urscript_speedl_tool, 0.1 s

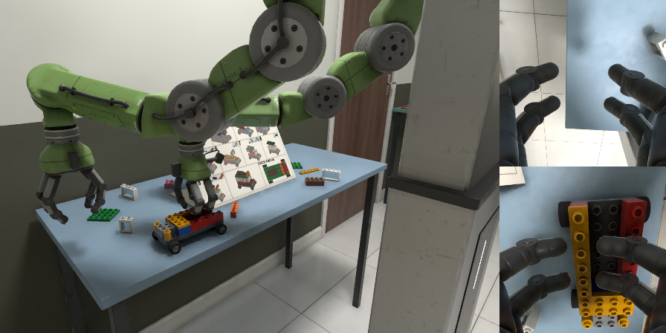R -138 357 740, 0 100 2, 64 2 -77, 24, tips 18 -20 131, 18 19 130, -18 19 131, -18 -20 130. L -371 300 621, 0 100 0, 69 0 73, 45, tips 19 31 147, 18 -30 147, -18 -31 147, -18 30 147. Base. Camera 413, 0 31 95, 100 0 0

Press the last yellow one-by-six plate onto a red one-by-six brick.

speedl(in_tool([0.032, -0.003, -0.076, 0.01, -0.05, 0.00]), a=5) # right
rq_move(207) # right
set_thumb([0.000, 0.000, 0.000]) # right
set_index([0.000, 0.000, 0.000]) # right
set_middle([0.000, 0.000, 0.000]) # right
set_ring([0.000, 0.000, 0.000]) # right
speedl(in_tool([0.000, 0.000, 0.000, 0.00, 0.00, 0.00]), a=5) # left
rq_move(163) # left
set_thumb([0.000, 0.000, 0.000]) # left
set_index([0.000, 0.000, 0.000]) # left
set_middle([0.000, 0.000, 0.000]) # left
set_ring([0.000, 0.000, 0.000]) # left
set_base([0.000, 0.000, 0.00])
